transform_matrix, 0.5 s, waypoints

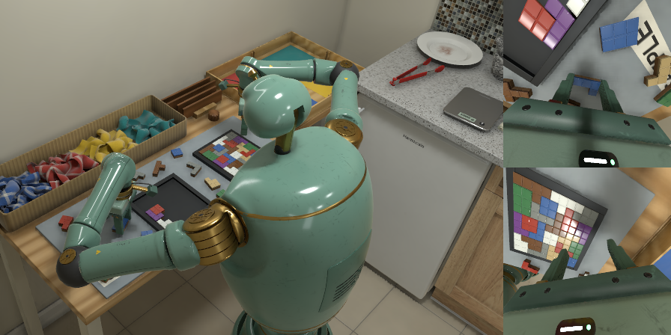R 499 -320 93, 0 0 -100, 61 -79 0, 72. L 467 212 30, 0 0 -100, -52 86 0, 47. Base. Camera -439 812 1215, 46 -59 -67, -73 -67 9
right matrix: 0.791 0.611 -0.003 0.499 0.611 -0.791 -0.001 -0.320 -0.003 -0.001 -1.000 0.093; gripper: 0.072
left matrix: -0.856 -0.516 -0.001 0.467 -0.516 0.856 0.002 0.212 0.000 0.002 -1.000 0.030; gripper: 0.047
base: 0.000 0.000 0.000

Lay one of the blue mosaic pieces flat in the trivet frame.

left matrix: -0.852 -0.524 -0.001 0.466 -0.524 0.852 0.001 0.212 0.000 0.002 -1.000 0.049; gripper: 0.044
